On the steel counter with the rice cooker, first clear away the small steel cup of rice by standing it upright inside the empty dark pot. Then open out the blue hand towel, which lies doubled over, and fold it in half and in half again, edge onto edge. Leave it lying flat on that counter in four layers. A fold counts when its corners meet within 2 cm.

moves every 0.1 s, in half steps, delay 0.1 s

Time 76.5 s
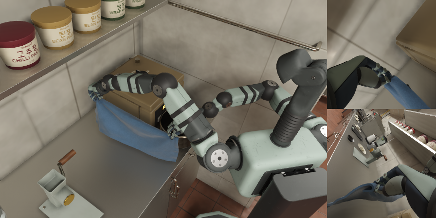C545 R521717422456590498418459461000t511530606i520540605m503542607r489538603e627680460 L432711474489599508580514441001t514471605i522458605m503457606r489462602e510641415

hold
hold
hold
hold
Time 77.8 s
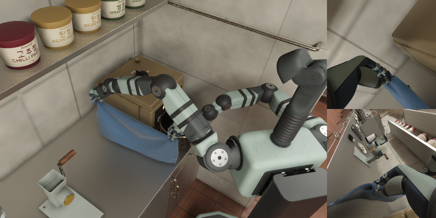C545 R522723422456590497418458462000t511530606i520540605m503542607r489538603e628684460 L432717475489599508580514441001t514471605i522458605m503457606r489462602e510644416

R503528496493500505500 L501526490
R501520492495500505500 L493518479
R497510488495500505500 L488508469
R496506484497500504500 L486504466
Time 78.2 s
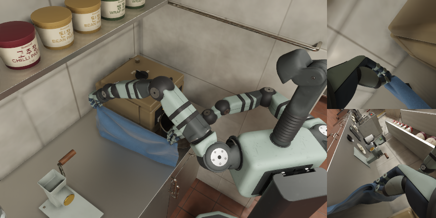C545 R521728421452588492419453465000t511530606i520540605m503542607r489538603e629691460 L430723471489599508580514441001t514471605i522458605m503457606r489462602e507646416

R496506484497500504500 L486502466
R496506484497498504500 L488502465
R496506484497498504500 L488502467
R496508482495500507500 L486506467
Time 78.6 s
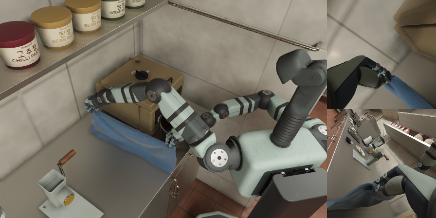C545 R519730418450586490421449466000t511530606i520540605m502542607r489538603e628694459 L426724464489599509580514441001t514471605i522458605m503457606r489462602e505646412

R494512481493500509500 L486508467
R493516479493498509500 L488514469
R493518479493498509500 L490516471
R493520479493498509500 L490520471
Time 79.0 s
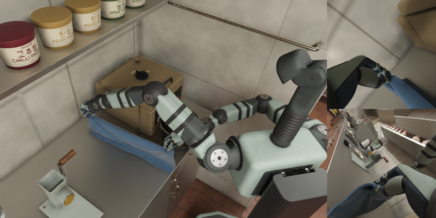C545 R517733414444582485425443468000t510530606i520540605m502542607r489538603e627700457 L423727458489599509580514441001t514471605i522458605m503457606r489462602e502648410

R493520479493498511500 L491522473
R493522479491498511500e496544482 L491522475500500502500
R493522479491498511500e496544480 L491522475
R493522477493498511500e493540479 L489520475
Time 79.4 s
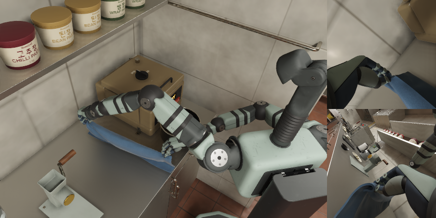C545 R515737410439576479430435470000t510530605i520540605m502542607r489538603e626709454 L420732453489599508579514441001t514471605i522458605m503457606r489462602e499650408

R491520477493498511500e491536479 L488518471
R491518475491498511500e491534477 L488516471
R491518475491498511500e491534475 L488516469
R491518473493496511500e489532473 L488514471
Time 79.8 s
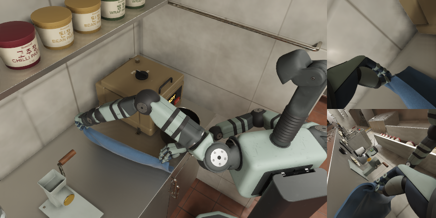C545 R512741405434570475435429473000t510530605i520540605m502542607r489538603e625715451 L417736448489599509579514441001t514471605i522458605m503457606r489462602e496653406

R491520473493496511500 L488516471
R491520477493498511500 L491518473
R494522481495498509500 L493522477
R499524490500498504500i496489495 L499526490
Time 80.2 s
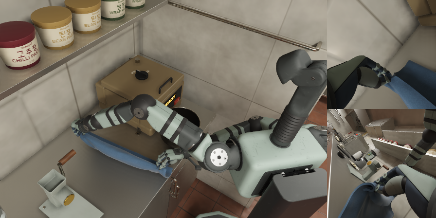C545 R509746400429564470441423475000t510530605i520540605m502542607r489538603e623721445 L414741442489599508579514441001t514471605i522458605m503457606r489462602e493656403

R504524501506500499500 L504528503
R507522509509500495500 L510524515
R510516513511500491500 L514518518
R509508509507500493500 L511510511
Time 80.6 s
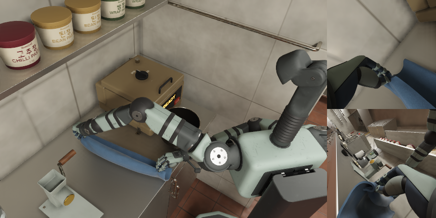C545 R510751401430566473440425471000t510530605i518540605m502542607r489538602e622723444 L415747444489599508579514441001t514471605i522458605m503457606r489462602e492660404

hold
hold
hold
R502498498
